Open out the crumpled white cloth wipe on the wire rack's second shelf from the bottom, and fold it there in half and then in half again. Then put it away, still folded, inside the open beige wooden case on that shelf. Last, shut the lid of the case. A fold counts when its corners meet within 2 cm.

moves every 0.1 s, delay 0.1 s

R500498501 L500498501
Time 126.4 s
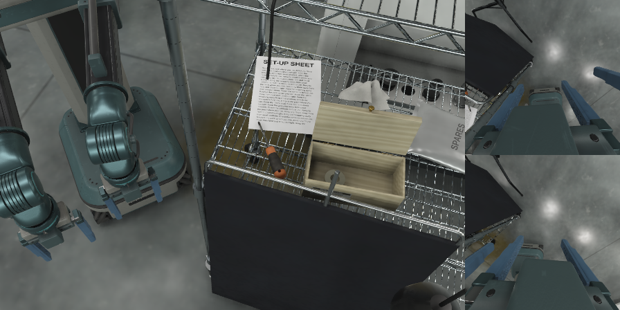C558 R415708322500600499410500457080e403645344 L446708343500600500410500457080e442645368

R500500501 L500500501
R500506501e500508499 L500506501e500508499
R500513501e500515500 L500513501e500515499
R500520501e500519500 L500520501e500519499
R500526501e500522500 L500526501e500522499
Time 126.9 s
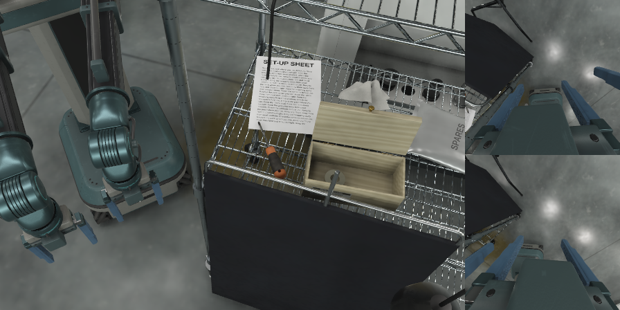C558 R415713322500600499410500457080e403649344 L447713343500600500410500457080e442649368

R500527501e500522499 L499527501e500522499
R500526501e500521499 L499526501e500521499
R500526501e500521499 L500526501e500521499
R500526501e500522499 L500526501e501522499
R500526501e500521499 L500526500e500521499
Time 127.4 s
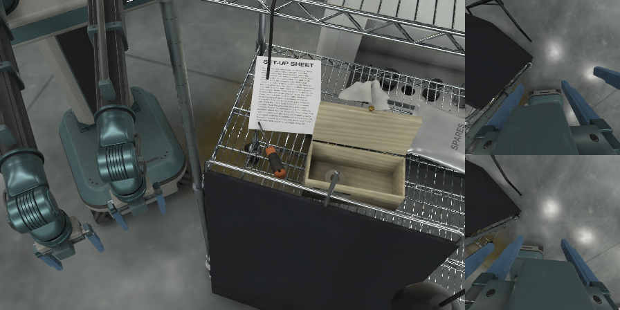C558 R415726322500600499410500457080e403661344 L446726343500600500410500457080e442661368

R500526501e500522499 L500526501e500522499
R500523501e500522499 L500523501e500522500
R500516501e500518499 L500516501e500518500
hold
hold
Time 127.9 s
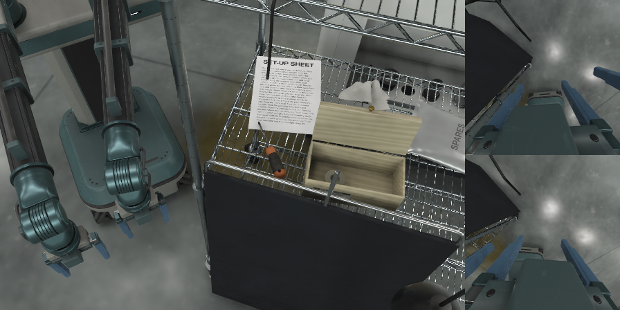C558 R415737322500600499410500457080e403673344 L447737343500600500410500457080e442673368

R499496503500500500460 L499496503500500500460
R495498511500500500460 L498498511500500500460
R490498521500500500460 L496498522500501500460
R484498533500500500460 L493498535
R481498541500500500465 L491498543500501500460
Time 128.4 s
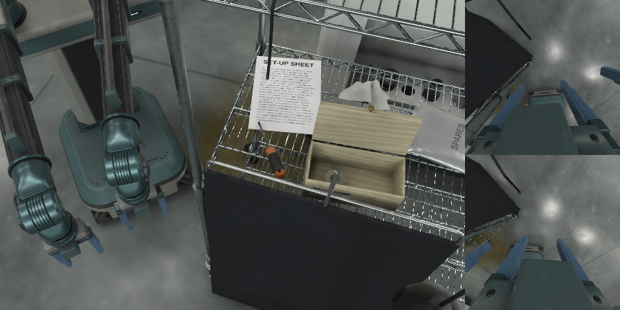C558 R412736328500600500410500457054e401673349 L445736350500600500409500458069e441673373

R483498546500499500500 L491498546500502500465
R487498547 L492498546
R494498547500497500500 L493498546500501500500
R502498548500495500500 L494498548500501500500
R513498548500494500500 L497498549500501500500
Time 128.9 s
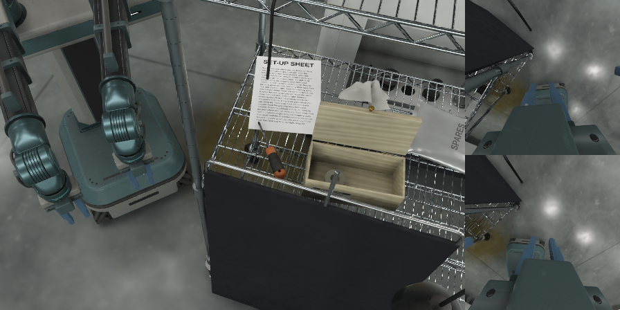C558 R406736353500600499412500453026e393673373 L441736375500600500408500460026e436673397

R523498545501492500500 L501498549
R531499543501490500500 L507499550500499500500
R536499543500489500500 L515499550500498500500
R539499543500489500500 L526499546500496500500
R540499541501489500500 L535499540501494500500
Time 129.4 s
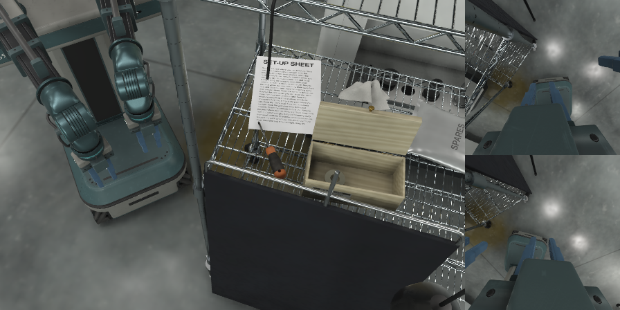C558 R421736378500600499421499439026e403673395 L445736402500600499409500459026e438673425

R541499542501488500500 L543499535501493500500
R539498542500488499500 L546498530500492500500
R540498544500488499500 L549498527500491499500
R539499544501488499500 L549499524501491499500
R538499545501488498500 L551499524501490499500
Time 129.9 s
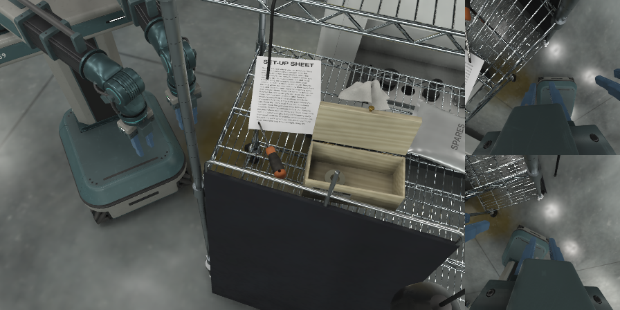C558 R443736401500600499437499422026e421673414 L470736419500600499416499445026e456673441

R537499545500488498500 L550499524500488499500
R537498547500488497500 L551498524500487499500
R537499546501488496500 L551499524500487500500
R537498546501488495500 L551499525500487500500
R538498546501489494500 L550498526500486499500
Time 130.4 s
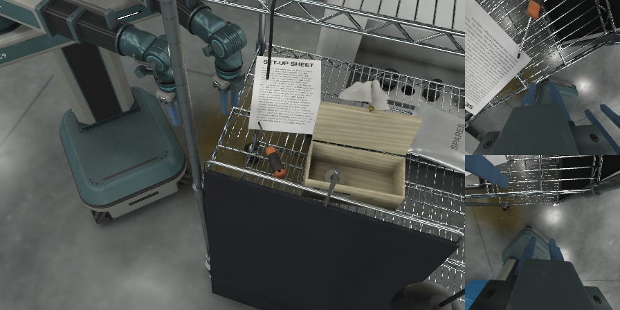C558 R464736426505600500457502410026e437673434 L498736432499600499431499428026e479673450

R540497544501489492500 L550498526501485499500
R543496541501489490500 L550498526501485499500
R547495537501490489500 L550499527500485499500
R550493531501492487500 L549498527500485499500
R553492525501494487500 L550498526501485500500
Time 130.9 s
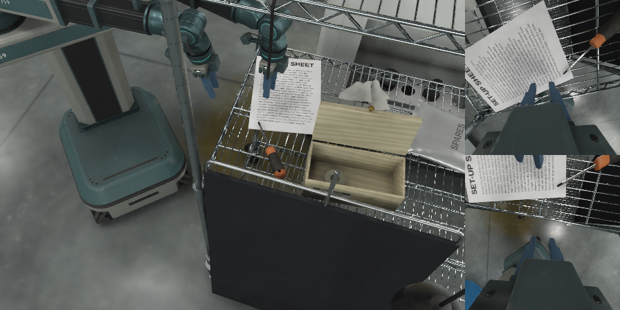C558 R488735449521598504476509403026e450673452 L527736447500600499454499411026e504673460

R555491519500495488500 L552498524501485500500
R558491514501496489500 L553498521500486499500
R558491509501497490500 L552498518500488499500
R557491504501497491500 L552498512500489499500
R556491500500498492500 L553498507500489499500
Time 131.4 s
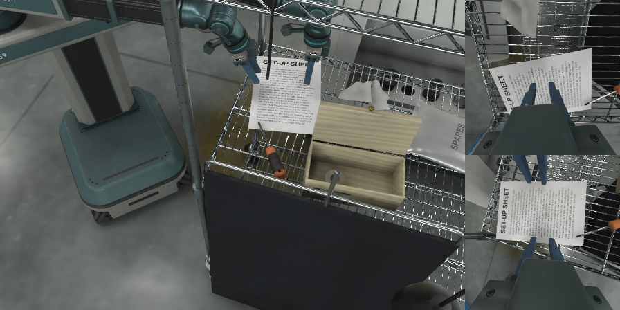C558 R520731458539592508487514402026e468673457 L556736459499600500479499402026e531673469

R553492497500499493500 L550498500500491500500
R550492495501499493500 L548498495500493500500
R550491494501500494500 L547498490501494499500
R548492493501500494500 L544497488501494499500
R548492493501500494500 L543497486500494499500
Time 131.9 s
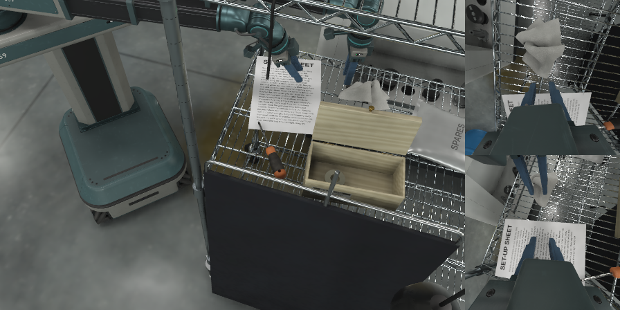C558 R550728456550586509490516402026e491673454 L584736456500600500494500400026e558673467

R548492492501500495500 L543498484500495499500
R548492492501500495500 L543497483500496500500
R545491492500500495500 L541497483499496500500
R536492494500500495500 L533497487499496499500
R524494497 L521497492
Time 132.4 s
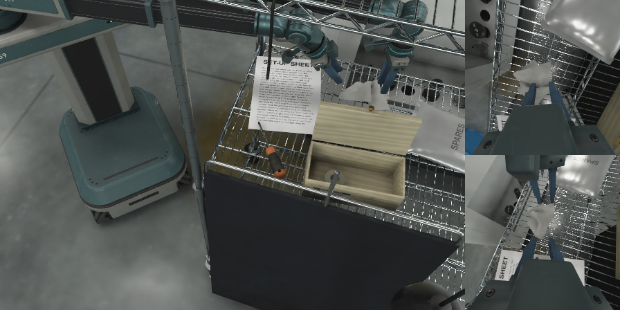C558 R576725451557581511492518402026e514673449 L608737447499600500503500400026e583673458

R511495499500500498500 L510497496500499500500
R502496500
hold
hold
hold
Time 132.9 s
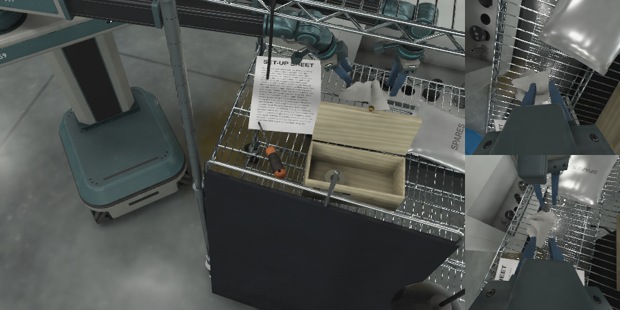C558 R581724451559580511493519402026e519673448 L612737446499600500505500400026e589673456

hold
hold
R498497501 L498497501
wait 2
L499497500
hold
L499497499
L500497496500498499500
L501497494500496499500
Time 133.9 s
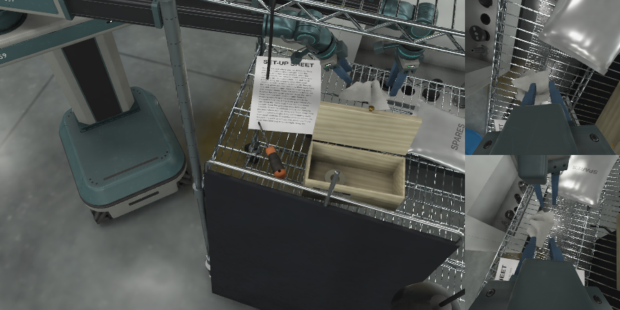C558 R581724451559580511493519402026e519673448 L612737446500600500505500400026e589673456

hold
hold
hold
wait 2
R499500501 L499500500
R499507501e501510500 L499507500e501510499
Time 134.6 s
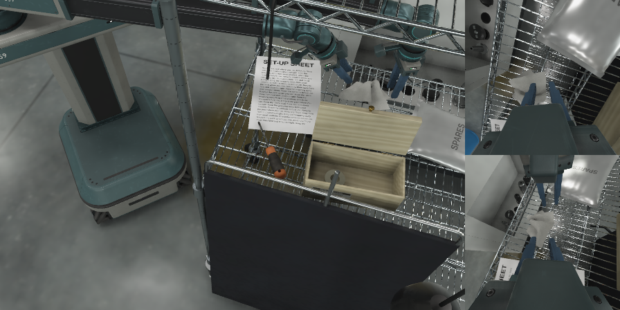C558 R581724451559580511493519402026e519673448 L612737444500600500508500400026e589673454

R499516500e502517500 L499516500e501517499
R499522500e503522500 L499522500e501522500
R499525500e504523500 L499525501e501523500
R499524501e504522500 L499524501e501522500
R498520501e501521500 L499522501e501521500
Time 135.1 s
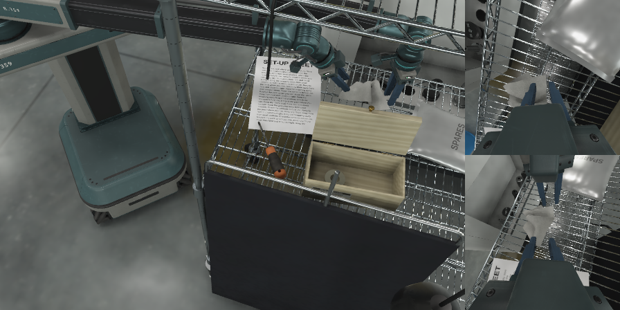C558 R581734451558581511492519402026e519683448 L613746444500600500508500400026e589683454

R498514500e498519499 L499516500e501519499
R499505500
hold
hold
hold
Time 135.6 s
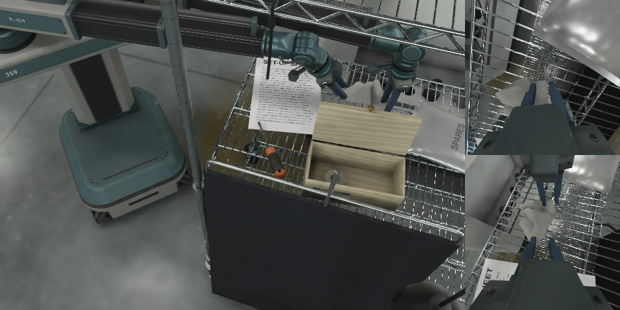C558 R581741451559580511493519402026e519690448 L613753444500600500508500400026e589690454

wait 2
L499498501
R499499500
L499499500
L499498500
hold
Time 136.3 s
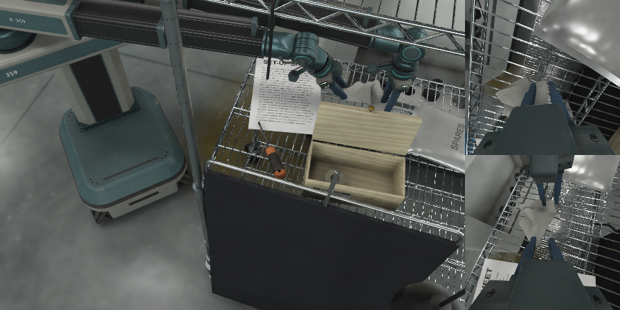C558 R581741451559580511493519402026e519690448 L613754444500600500508500400026e589690454

hold
hold
hold
R499498501 L499498500
hold
hold
R499498500
hold
hold
hold
R499499500 L499499500
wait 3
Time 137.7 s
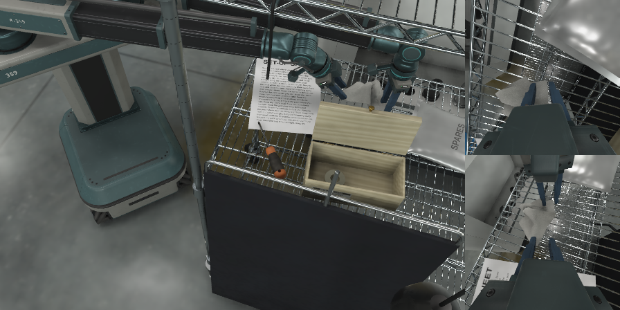C558 R580741451559580511493519402026e519691448 L612754444500600501508501400026e589691454

L499499500499500500474
hold
hold
hold
hold
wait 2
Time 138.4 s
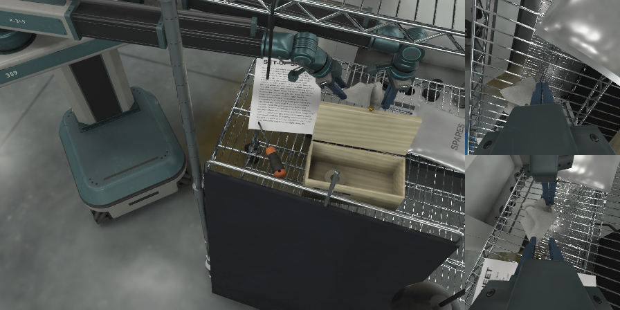C558 R580741451559580511493519402026e519691448 L612754445500600501508501400002e589691454

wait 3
R501499502 L499499499493500498500
R502499504 L499497499485500497500
R504500507498500501500 L499493499478500496500
R505501509496501501500 L499486499473500495500
R504502509493502502500 L499478500471500494500
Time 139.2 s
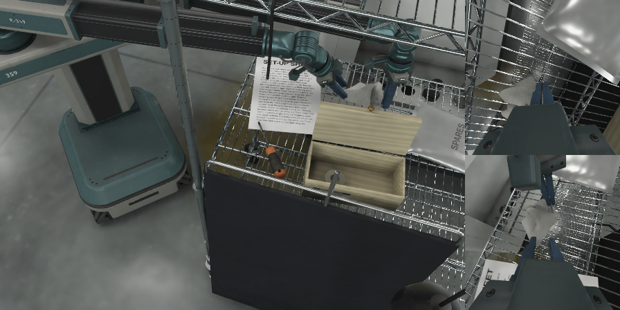C558 R582742453559580510493518402026e520691450 L612753444504598482508482402002e586691464

R503502508490503503500 L498471501472500495500
R503502507490503503500 L498473500477500496500
R501500503492503503500 L499479500485500497500
R499499501495502502500 L499487500492500498500
hold
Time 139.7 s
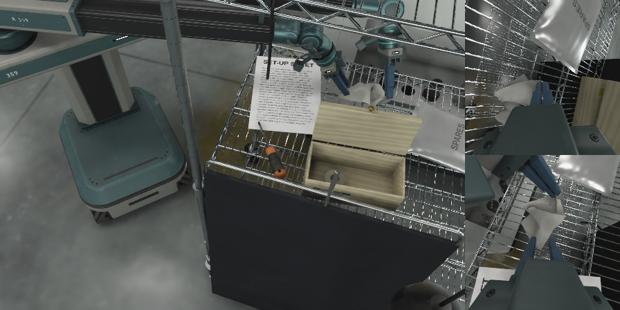C558 R584744456555584495487502401026e524691461 L612743444511581443505442419002e581691486

hold
hold
R499497502500499500500
R499497504 L499497501
hold
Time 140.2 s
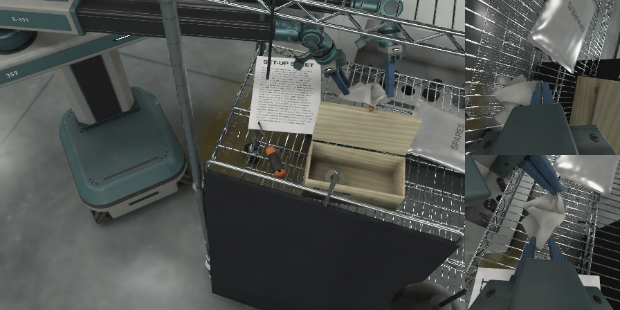C558 R584744457554584493488500401026e525691463 L612742444512579440505440420002e580691487

hold
hold
R499499500 L499499500
R499506500e501509501 L499505500e502509500
R499514500e501516501 L499513500e502516500
R499517501e501520501 L499517500e502520501
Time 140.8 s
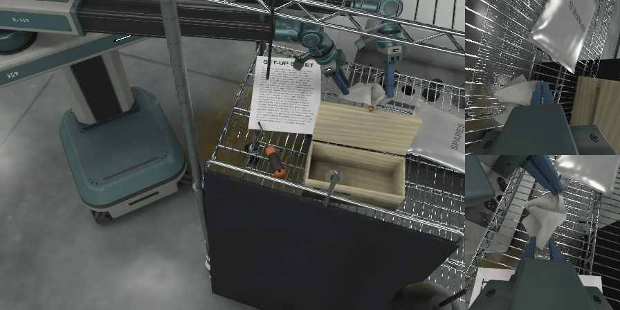C558 R584746457554584493488500401026e525693463 L612743444512579440505440420002e580693487

R499514501e501517501 L499514500e502517501
R499507501e501510501 L499506501e502510501
L499499501
hold
R499497500
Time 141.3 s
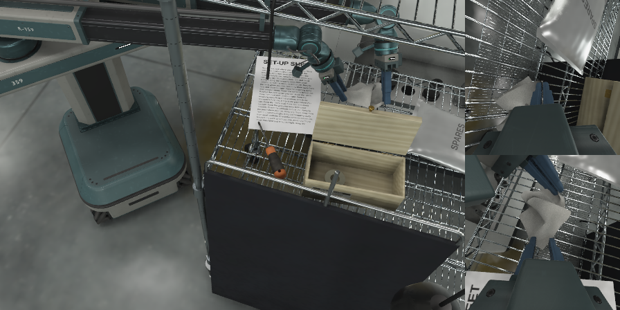C558 R584753457554584493488500401026e525700463 L612750444512579440505439421002e580700487

L499497500
hold
hold
R499498500 L499498500
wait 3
R499498500
R499499501 L499498501
hold
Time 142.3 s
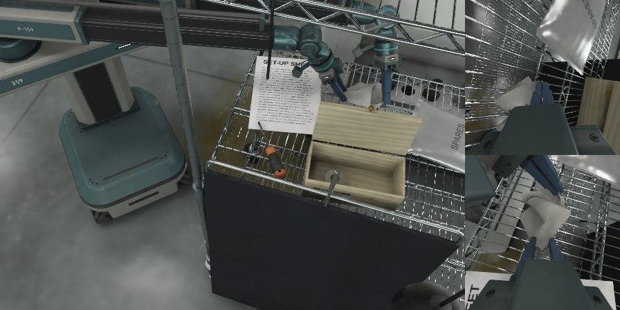C558 R584753457554584494488500401027e525700463 L612750444512579440505440420002e580700487

L499498500
L499498500
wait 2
R499499500
L499498500
R499500500 L499499500
R499500500499500500500
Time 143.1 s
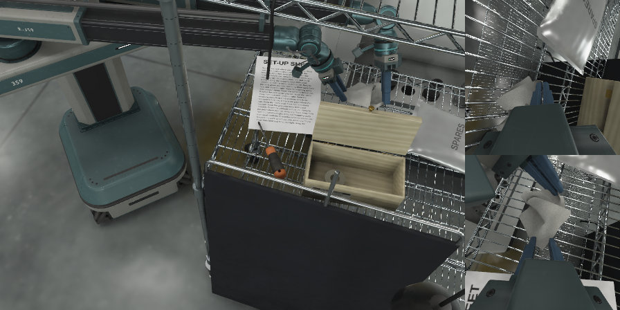C558 R584753457554584494488501401026e525700463 L612750444512580441505440420002e580700487

hold
hold
R499499500499500501490
R499499500499500501490
R499499500500500501490
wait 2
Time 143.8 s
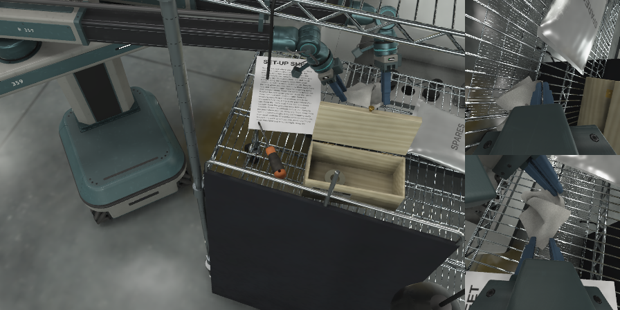C558 R584753457555583494487501401026e524700463 L612751444512579440505440420002e580700487

R499499500499500501490
R499499499499500501492
R499499499499500501492
R499500499499500501494
hold
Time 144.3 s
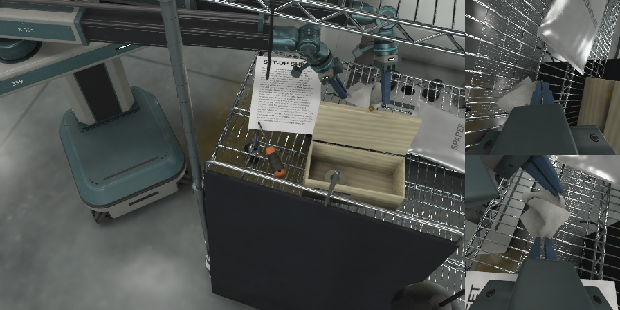C558 R584753458555583493487501401003e524700463 L612751444512579440505440420002e580700487

hold
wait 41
R499498499 L500496500
R499491499e503492500 L500490500e501492501
R500483499e503484500 L499482500e501484501
R499478500e503480500 L498477501e501480500
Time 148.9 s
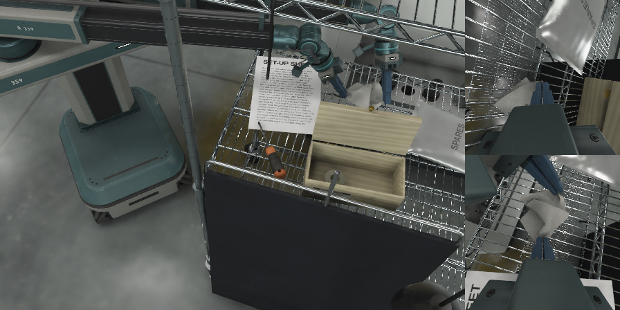C558 R584751457555583493487500401002e524699463 L613749444512579440505440420002e580699487

R498481501e502483500 L498479501e501483501
R499488501e502491501 Le502491501
L499495500
hold
hold
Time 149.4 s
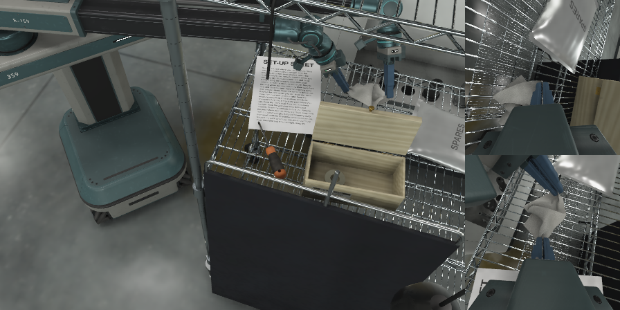C558 R584745457554584493487500401002e525692463 L612743444512579440505440420002e580692487

hold
R498491498496498496500 L501494502499496496500
R497485495492495492500 L504491503498492491500
R494480492487491490500 L505489506498487489500
R494478487483488490500 L507488509499482489500
R496481484480487493500 L507489512499480492500
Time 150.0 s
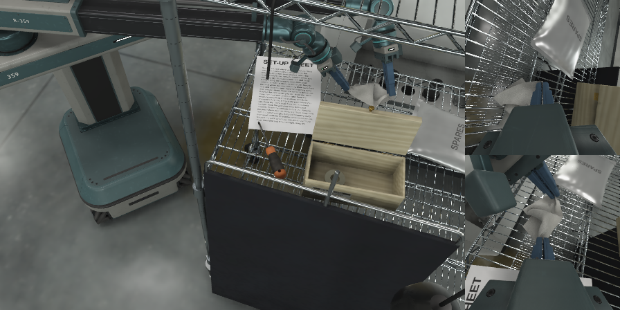C558 R583741455563576488495489401002e518693464 L614741446527576441508438422002e573693488

R497485482479486497500 L506490514498479495500
R499488480479485499500 L505491515498479496500
R500490479479484501500 L502491516497479497500
R503490479479484502500 L499490517495480497500
R505490479479485502500 L497488518494480497500
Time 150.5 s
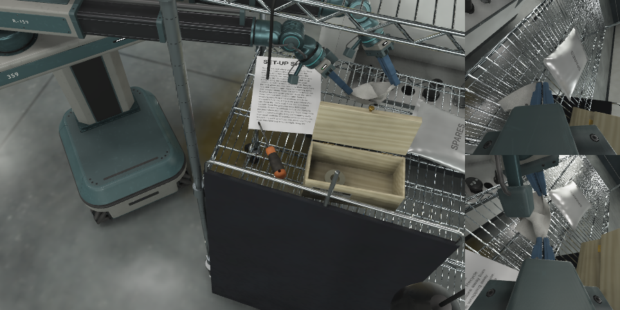C558 R582734445572566480520452414002e512693460 L618737453555571455530433432002e559693488

R507489479479486501500 L495486518492481497500
R509487480478486501500 L493483517491482496500
R512484481477487500500 L491480516489483494500
R514481482477487498500 L489477514487484493500
R514477483477488496500 L488474513485486491500
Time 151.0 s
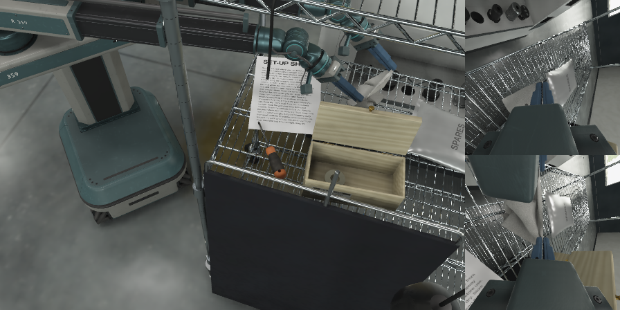C558 R588729434577558474540424449002e514692453 L615730462573560467545422457002e545692490

R514472483477490493500 L488469511484489489500
R512463486480494488500 L492460507485492485500
R509455489484498483500 L496453504487495481500
R504456491489500482500 L499455502490498482500
R501463493493500485500 L501462502493499485500
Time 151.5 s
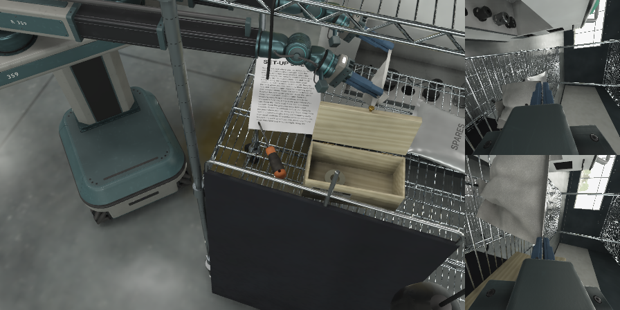C558 R596713427590532469530405489002e515692450 L610713466589532468530405489002e530692493

R499474495496501489500 L502474503497499489500
R498483496498501493500 L501483503499499493500
R497491496 L501490504
hold
hold
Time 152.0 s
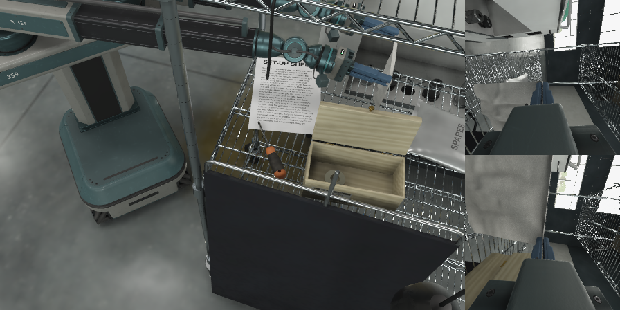C558 R597702426594514469514401496002e513692450 L610702466593514467513401496002e528692493

L501497503500499500500
hold
L500497504
L500497504
hold
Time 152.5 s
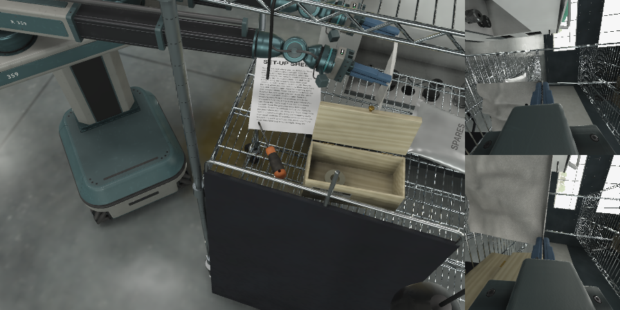C558 R597702426594514469513401496002e513692450 L610702465593514467513401496002e528692493

hold
hold
hold
R496503497502502502500 L499501503501499501500
R493509498503503504500 L496507504503499504500
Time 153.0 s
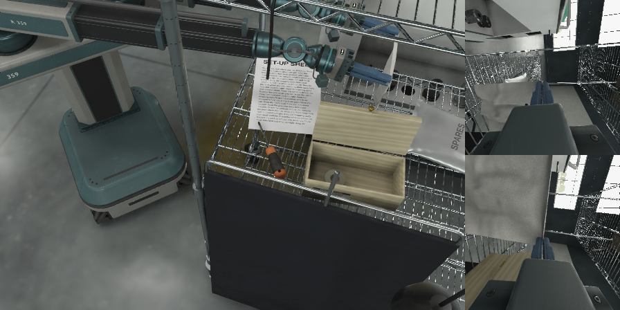C558 R597702426594514469513401496002e513692450 L610702465593514467513401496002e528692493

R483517502504502508500 L485516508504499508500
R470525508505502511500 L473524513505499511500
R460528512506501513500 L463527516506499513500
R455529514506501514500 L458529518505499514500
R453529515506501514500 L456530518505499515500
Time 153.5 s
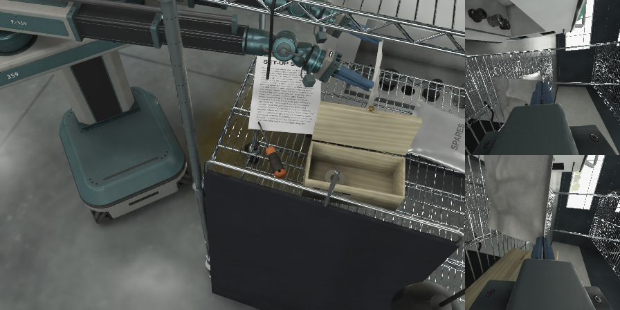C558 R586712430590530469529405489002e505692453 L600712469590530469528405490002e519692496

R453530516506501515500 L455530518506499515500
R452530515506501516500 L454530518506500516500
R453530515506501516500 L454530518506500516500
R452531517506501517500 L454531518507500517500
R452530517507501518500 L454531518507500518500
